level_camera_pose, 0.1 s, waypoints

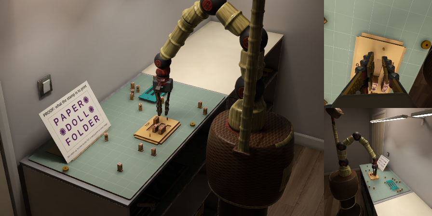R 6 1230 2043, 1 100 -1, 97 -1 -24, 19. Base. Camera 2228, 0 51 86, 100 0 0
R501808761501600499597499476019 B500500500

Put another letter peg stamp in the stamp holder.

R501808791501600500598499517019 B501500500
